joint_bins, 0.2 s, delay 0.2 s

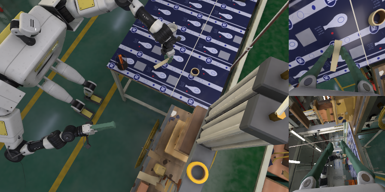R joints 44 43 -27 125 -10 -17 -43, 633 -157 185, 79 61 0, 0 0 -100, 26. L joints 139 28 -130 60 -70 22 -2, 728 433 93, 8 9 -99, 83 -56 2, 24. Torso joints 410. Camera 890 -232 1223, -16 29 -95, 89 45 -1

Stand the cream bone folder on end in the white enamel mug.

128 128 128 128 128 128 128 53 137 136 127 150 127 104 137 1 128
